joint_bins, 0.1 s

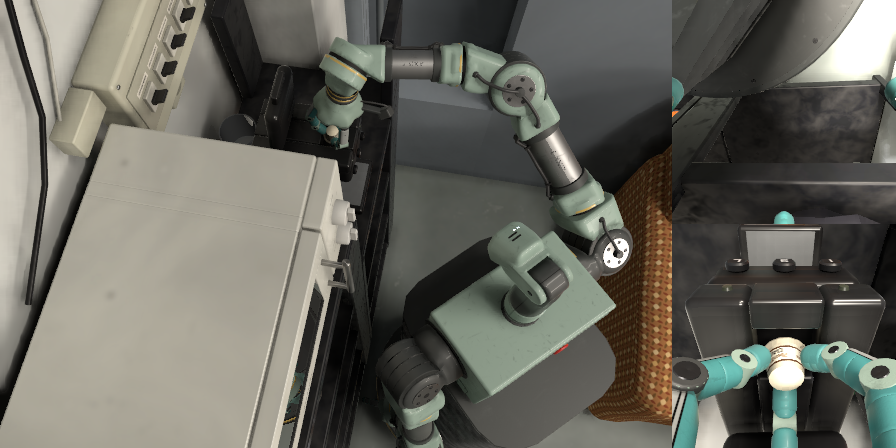R joints 133 -1 -113 62 -73 99 100, 519 72 1356, 10 15 -98, -27 96 12, 23, tips 0 -19 147, 18 12 147, -16 10 146. L joints -22 7 -11 48 3 -22 2, 49 243 468, 12 1 -99, -94 32 -11, 142, tips 0 82 147, 71 -41 147, -71 -41 147. Torso joints 490. Camera -36 332 2484, 32 -13 -94, -55 -83 -7

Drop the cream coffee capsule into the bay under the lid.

128 128 128 128 128 128 128 16 128 126 129 130 130 130 126 128 129 128 128 128 128 128 128 128 255 128 128 128 128 128 128 128 128 128 128
